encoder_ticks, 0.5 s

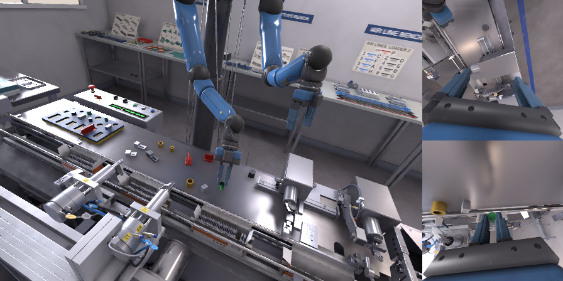R joints -19 30 52 -32 -53 53, 710 -102 963, 61 -25 -75, 37 93 0, 17. L joints -5 39 87 0 -113 29, 662 161 1185, 21 -2 -98, -38 92 -10, 94. Torso joints 845. Base. Camera 1206 -318 1523, -78 23 -58, 20 97 12
1834,2386,2644,1680,1441,2656,17,1986,2490,3033,2046,759,2372,94,845,0,0,2048

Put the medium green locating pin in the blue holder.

1889,2209,2969,1719,1300,2485,0,1987,2491,3031,2047,760,2372,94,845,0,0,2048
